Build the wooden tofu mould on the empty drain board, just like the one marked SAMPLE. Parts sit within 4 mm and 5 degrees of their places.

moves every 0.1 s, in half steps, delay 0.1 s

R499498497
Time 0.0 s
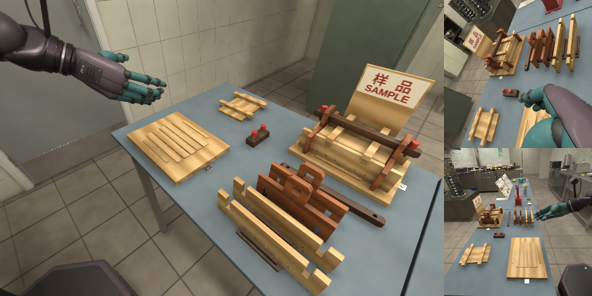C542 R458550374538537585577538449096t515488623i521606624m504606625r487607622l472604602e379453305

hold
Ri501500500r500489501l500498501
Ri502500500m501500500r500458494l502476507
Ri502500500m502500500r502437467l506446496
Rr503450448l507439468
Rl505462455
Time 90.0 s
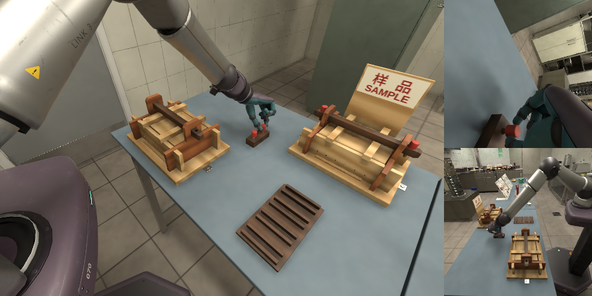C542 R541609403534589470571497571007t515531624i516562625m506543575r490540566l478539560e470500345

Rt500503500i500496500
Rt500502499i500497499m500500499r500500499l501500499
Rt501506498i501494498m500500497r500500497l501500497
Rt500508498i501493498
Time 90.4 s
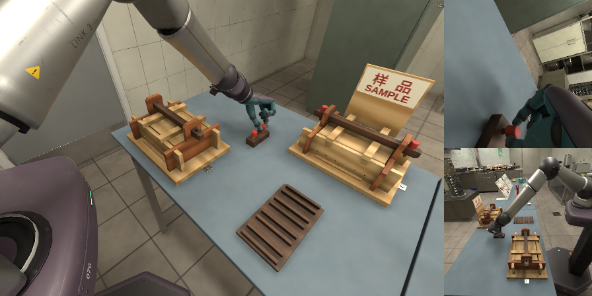C542 R541609403534589470570497571005t515531624i516560625m506543573r490540565l479539559e470500345

R501490498i501493498m500500497r500500497l501500497
R501478498m500500497r500500497l501500497e495490496
R501462498t501508498i501492498m500500497r500500497
R494446498m500500497r500500497l500500498
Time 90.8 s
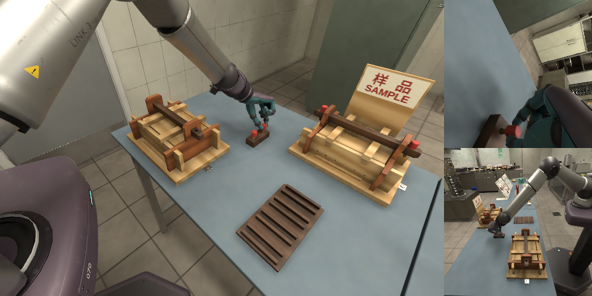C542 R541607403534589470570497571005t515532624i516560625m506544570r490540561l479539555e469499344

R475434500m500500497r500500497l500500498
R451428503
R413432508m500500497r500501498l500501498
R385438511e435444487
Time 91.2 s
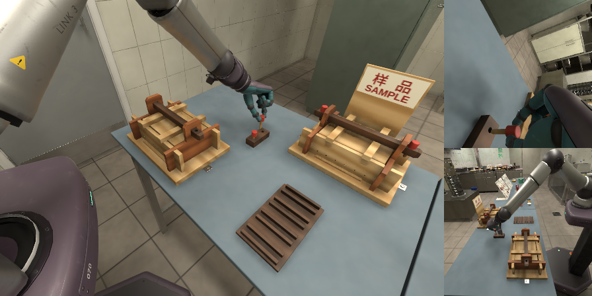C542 R535597404534589470571497571005t515532624i516560626m507544567r491540558l479539553e466491341

R365444515m500500497r499501498e423448490
R357446515e421452489
R354448516m500501498r500501499l500501499e427456485
R352448515e432460482
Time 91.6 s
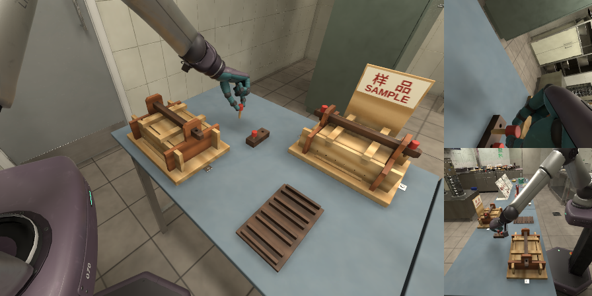C542 R511588407534589470570497571005t515532624i516560626m507544563r490541557l478541552e454483339

R352448515e435466481
R352448515r499502499l500501499e437470482
R353448513e440474483
R352448515e442478483
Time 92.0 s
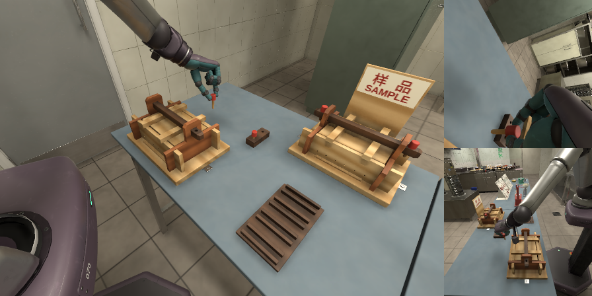C542 R491581409534589470570497571005t515532624i516560626m507545563r490543556l478542551e444477336

R352448515e445482487
R352448515e447488489
R352448515e448492492
R355448514e447498494
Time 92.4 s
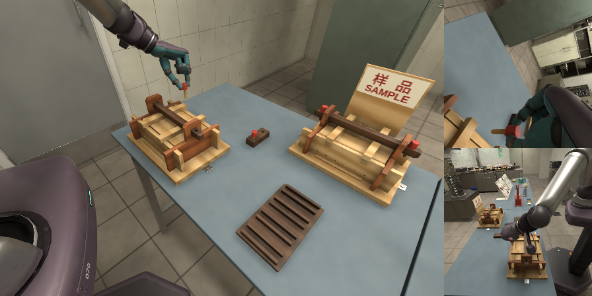C542 R469573412534589470570497571005t515532624i516560626m507545563r490543556l478542550e435474334

R357454515e448504498
R366466511e450510505
R403496502e461514510
R445524495
